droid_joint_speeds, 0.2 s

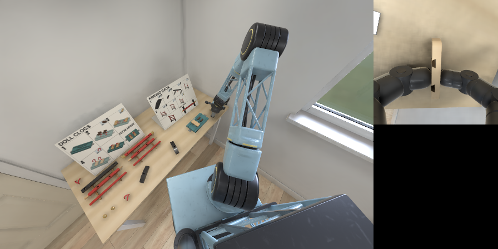R joints 31 49 9 114 30 -9 -18, 702 -273 22, 40 -15 -91, 69 -60 40, 6, tips 0 -16 157, 30 100 174, 0 13 160, -30 110 169. Torso joints 503. Base. Camera 10 183 905, 56 -16 -81, -27 -96 0

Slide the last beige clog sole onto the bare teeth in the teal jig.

[0.02, 0.03, 0.02, 0.00, -0.02, -0.02, 0.00, 1.00, 0.000, 0.000, 0.000, 0.000, 0.000, 0.000, 0.000, 0.000, 0.000, 0.000, 0.000, 0.000, 0.000, 0.000, 0.000, 0.00]
